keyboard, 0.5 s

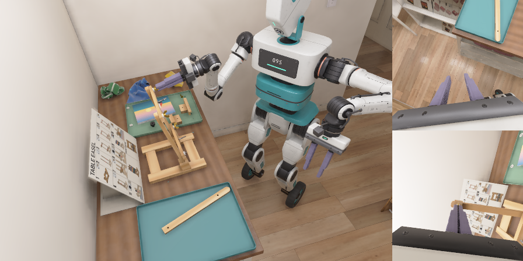R -220 674 998, -93 22 -30, 21 98 7, 3. L 359 834 629, -18 97 -18, -70 0 72, 42. Base. Camera 1042, -6 69 72, 100 9 0

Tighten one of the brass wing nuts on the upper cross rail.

R> k11 e2 l4 z40
